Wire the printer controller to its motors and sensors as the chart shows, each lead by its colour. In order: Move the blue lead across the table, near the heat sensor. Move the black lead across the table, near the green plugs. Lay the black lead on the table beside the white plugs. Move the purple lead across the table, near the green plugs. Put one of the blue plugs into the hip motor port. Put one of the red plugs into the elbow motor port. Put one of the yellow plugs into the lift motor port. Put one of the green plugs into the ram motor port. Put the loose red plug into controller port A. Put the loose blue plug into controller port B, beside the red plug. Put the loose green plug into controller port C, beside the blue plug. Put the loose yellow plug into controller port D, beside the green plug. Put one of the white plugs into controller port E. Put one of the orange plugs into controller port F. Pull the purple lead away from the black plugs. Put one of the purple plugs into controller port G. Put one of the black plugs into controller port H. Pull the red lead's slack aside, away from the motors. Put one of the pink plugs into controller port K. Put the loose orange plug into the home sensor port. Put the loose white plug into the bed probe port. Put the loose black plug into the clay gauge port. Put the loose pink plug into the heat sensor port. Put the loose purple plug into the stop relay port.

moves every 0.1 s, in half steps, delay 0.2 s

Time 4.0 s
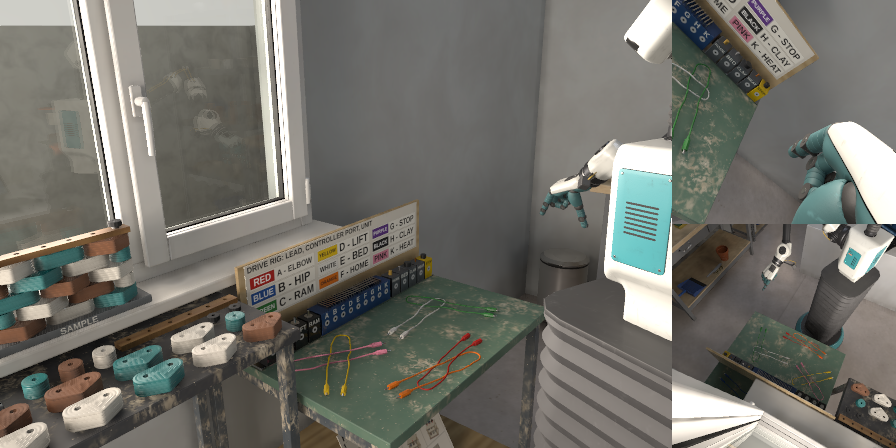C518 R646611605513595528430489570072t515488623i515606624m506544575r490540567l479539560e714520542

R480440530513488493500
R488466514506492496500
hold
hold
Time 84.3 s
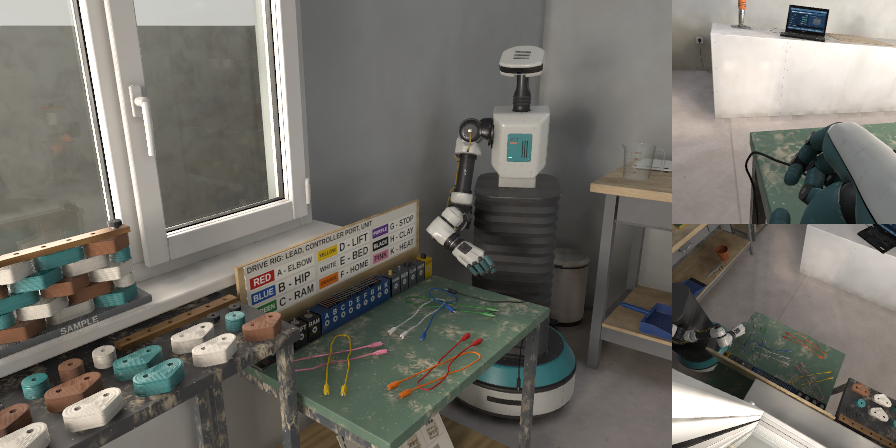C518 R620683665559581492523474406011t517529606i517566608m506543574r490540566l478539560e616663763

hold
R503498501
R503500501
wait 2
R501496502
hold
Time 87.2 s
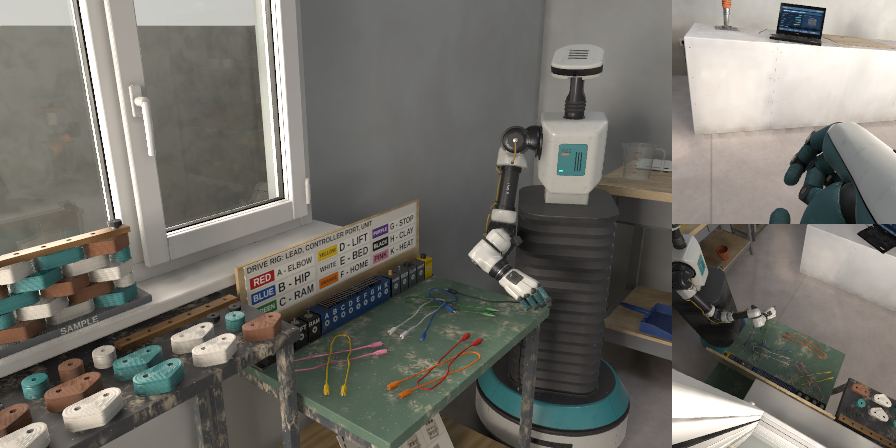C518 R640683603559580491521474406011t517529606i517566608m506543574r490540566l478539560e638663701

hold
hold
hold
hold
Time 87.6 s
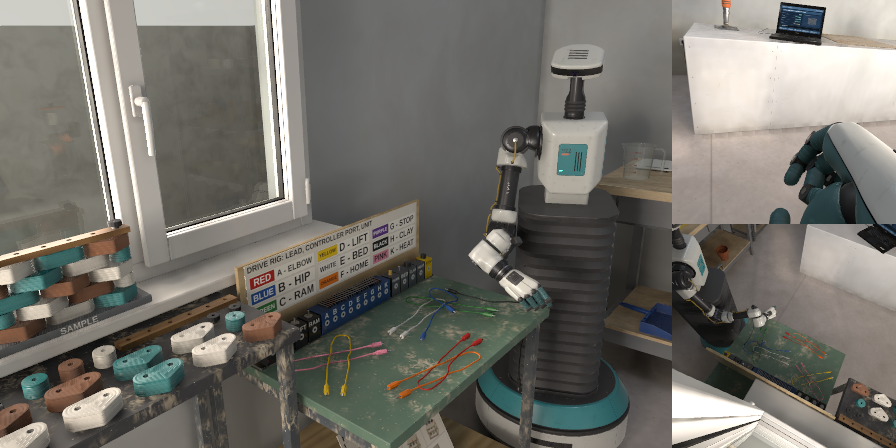C518 R641684602559581491521474406011t517529606i517566608m506543574r490540566l478539560e638663701

hold
R496496509503500498500
R490494522507500496500
R481494543512502497500
R476494567515504503500
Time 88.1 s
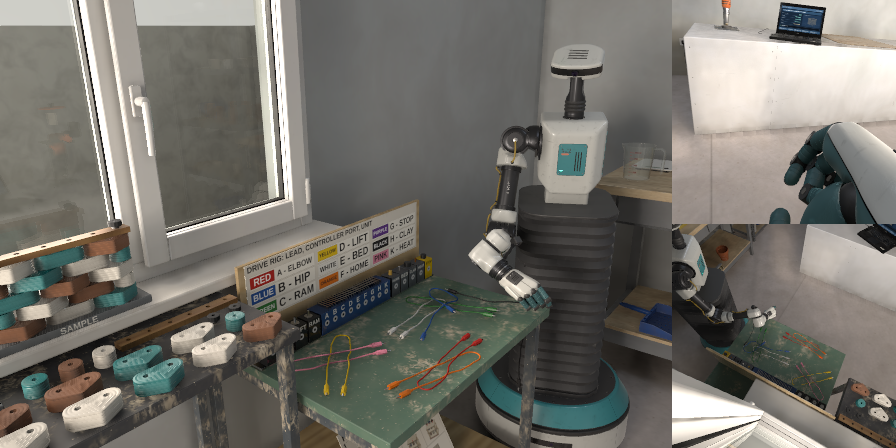C518 R640683603559580492521475405011t517529606i517566608m506543574r490540566l478539560e637663702

R476496590517512513500
R480500609516518523500
R483504614518524527500
R485510606517524525500
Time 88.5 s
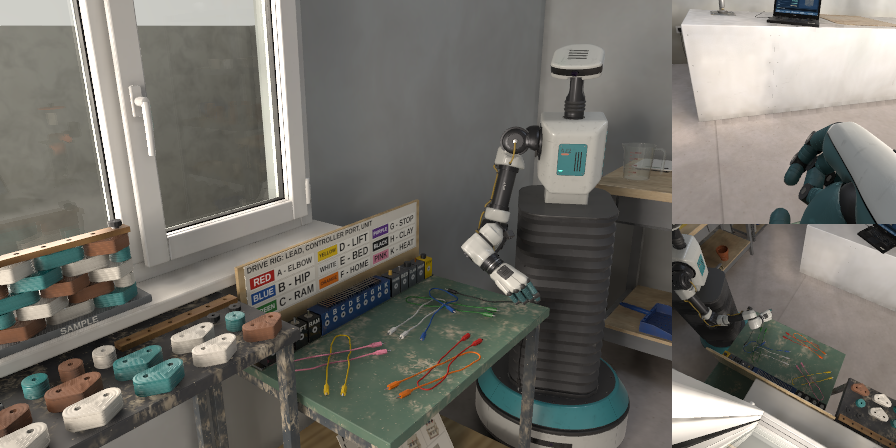C518 R635683618555583497516486402011t517529606i517566608m506543574r490540566l478539560e633665717

R490522582515524519500
R497530555511520515500
R502530527507512508500
R502524511
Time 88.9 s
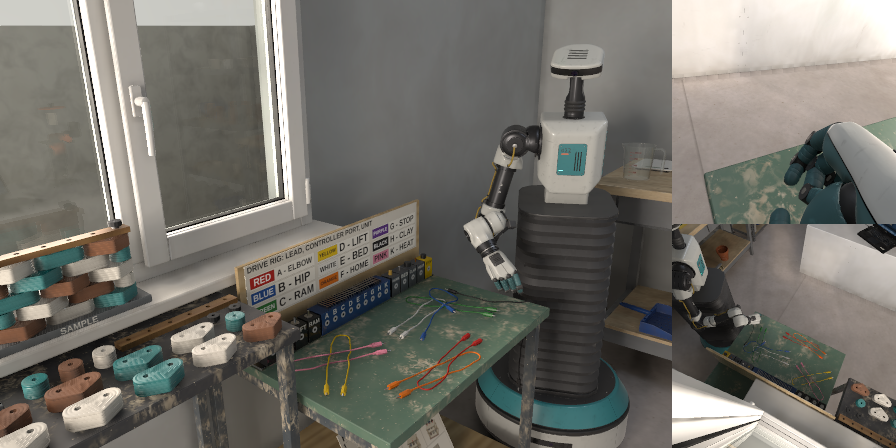C518 R631687637541591498501498400011t517529606i517566608m506543574r490540566l478539560e638665735

R501514502501500502500
hold
hold
hold
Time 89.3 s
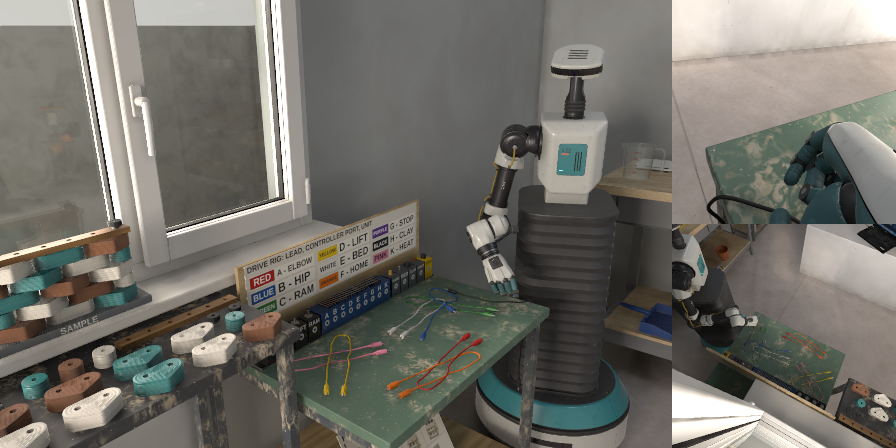C518 R631691639539592499497500400011t517529606i517566608m506543574r490540566l478539560e641666736

hold
hold
R502496499
R501496497
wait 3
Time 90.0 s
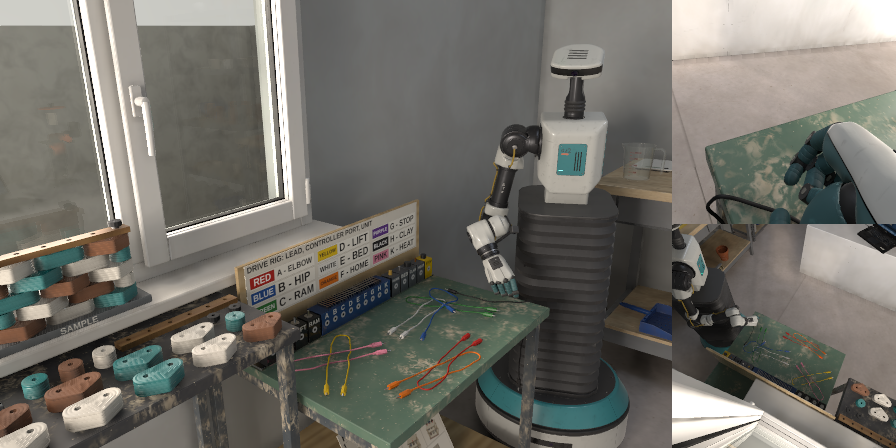C518 R631691639539592499498500400011t517529606i517566608m506543574r490540566l478539560e641666736

R503502501
R503508501
R503520501
R503528501
R503530501
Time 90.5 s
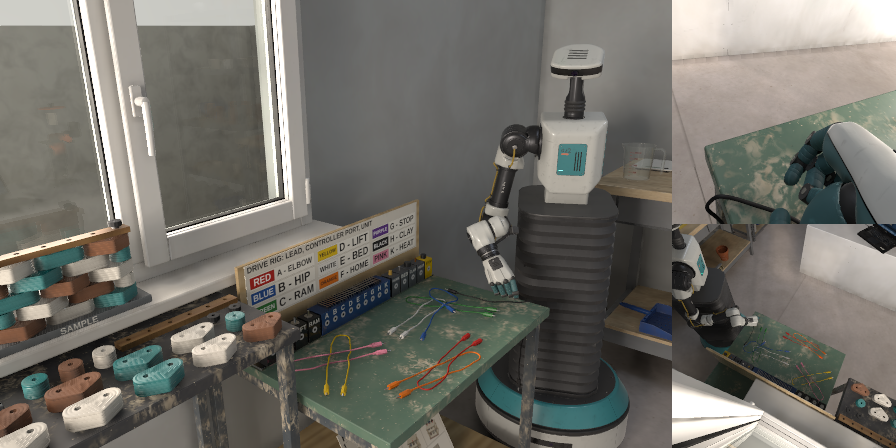C518 R631692639539592499498500400011t517529606i517566608m506543574r490540566l478539560e641666736

R503526501
R503516501
R500508500
R500502500
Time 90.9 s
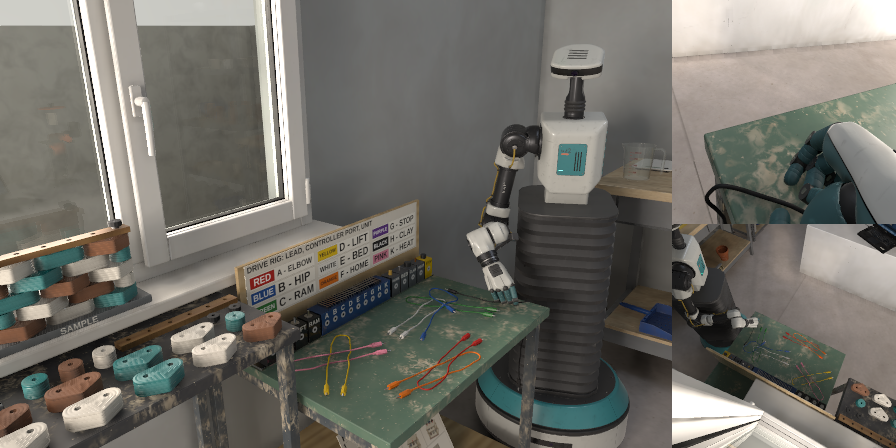C518 R631698639539592499498500400011t517529606i517566608m506543574r490540566l478539560e643666736

hold
hold
R503502501t500505500i501495500
hold
Ri501495500
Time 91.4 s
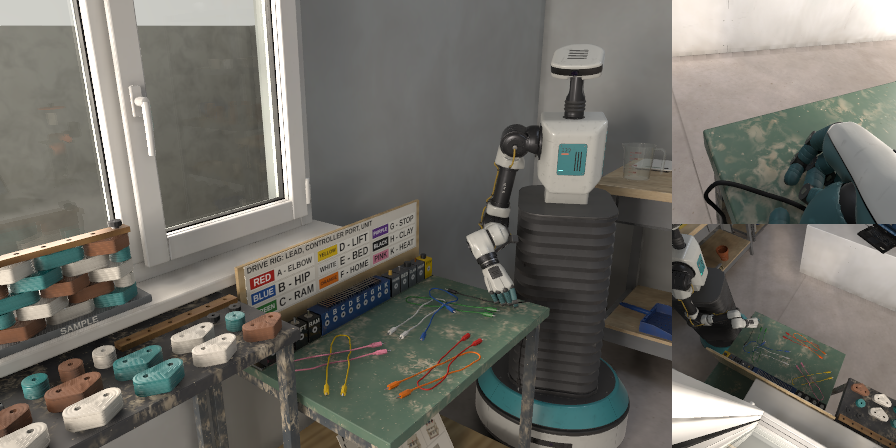C518 R631699639539592499498499400011t518529606i517566608m506543574r490540566l478539560e643666736

Ri500495500
Ri500495500
Rt499501500i500495500
R501502502t499503500i500495500
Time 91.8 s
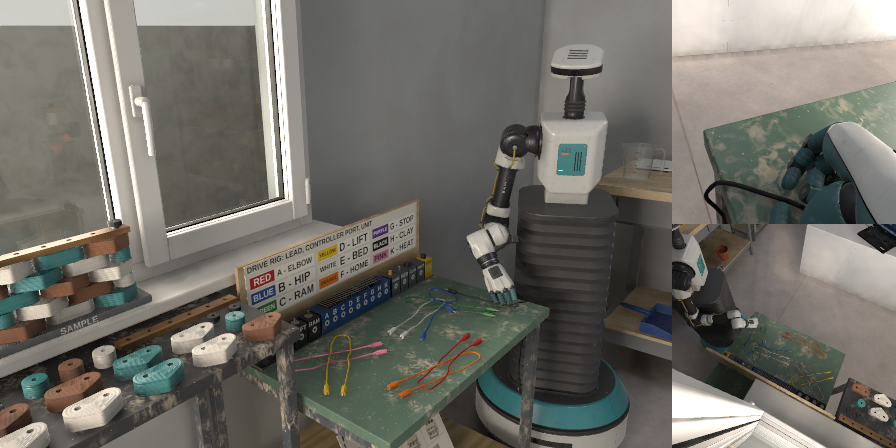C518 R631699639539592498498499400003t518533606i518559608m506543574r490540566l478539560e643666736

Ri501495500
Rt500503501i501495500
Rt500503501
Ri500496499
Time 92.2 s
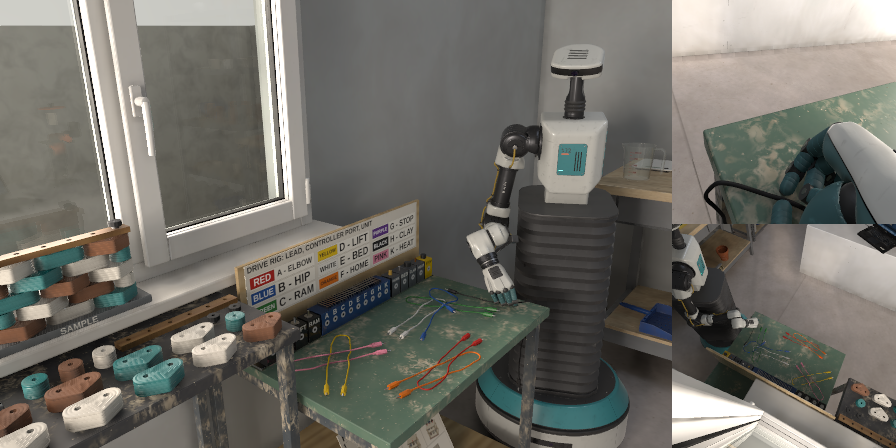C518 R631699639539592498498499400000t518536606i519554608m506543574r490540566l478539560e643666736

Rt499503500i500495499
Rt500504500
Rt499500500i500499500
Rt501509495i502491494m500500499r500500498l501500498
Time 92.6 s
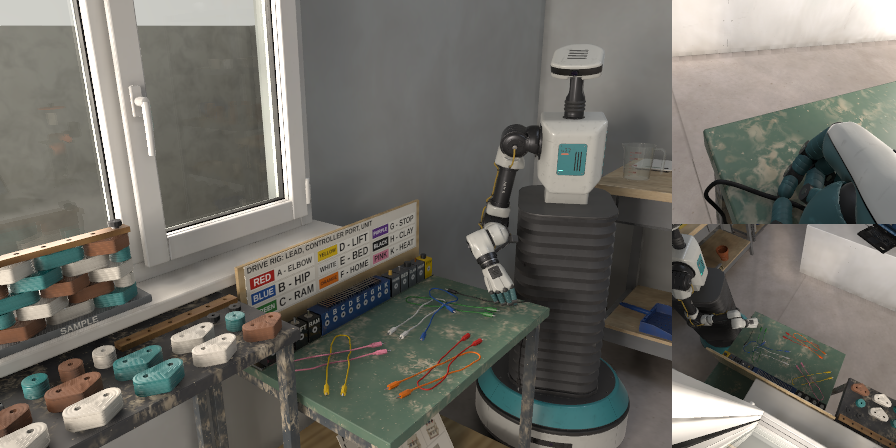C518 R631699639539592498498499400000t518537607i519551608m506543574r490540566l478539560e643666737

Rt502518489i504484487m500500497r500500497
Rt503524483i505479481l501500497
R502500499i505479482m500500497r500500497
R502494499m500500497r500500497l501500498
R502484499m500500497r500500497l501500498
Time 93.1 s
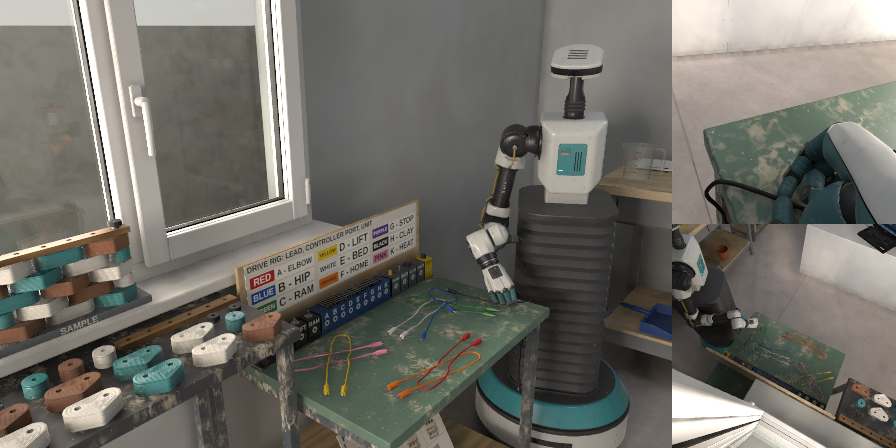C518 R631699639539592499498499400000t518538606i519550607m506543571r490540564l479540557e643666737

R502474499t503523484m500500497r500500497l500500498
R503466501t502519488i504482486m500500497l500500498
R503464501t501515491i503486490m500500497r500501497l500500498
R503468501t501512493i502488492m500500497l500501498
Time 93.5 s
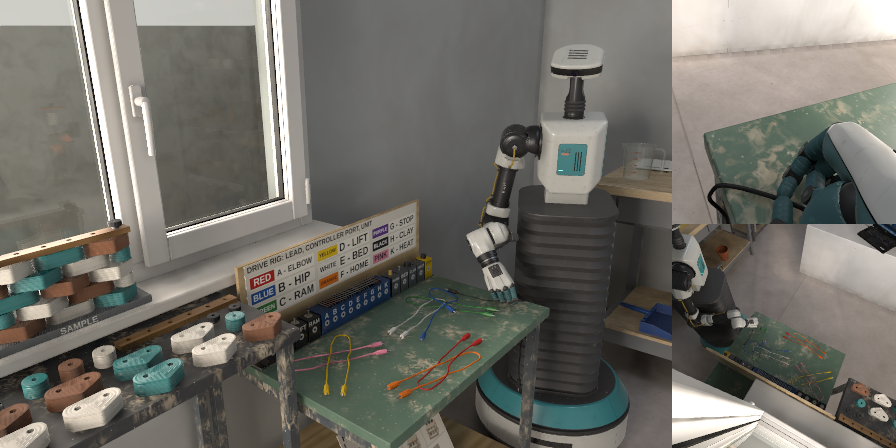C518 R631696639539592499498500400000t518538606i519550608m506543567r490540560l479540555e642666736

R502480499m500500497r500501497l500501498
Rm500501498r500501498l500501498
Ri502488491
Rm500502499r500501499l500501499
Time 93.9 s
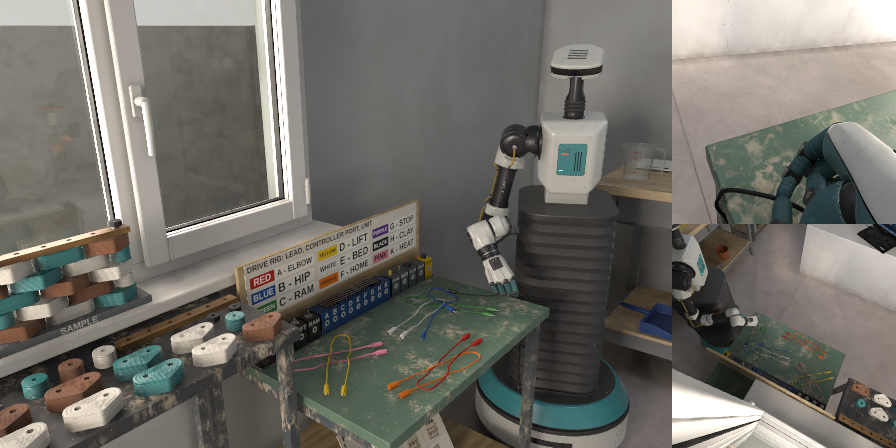C518 R631691639539592499497500400000t518538607i520550609m506543564r490541557l478541552e641666736

Rr500502499
R501490502500496500500
R499478503500490500500
R500456507498480501500
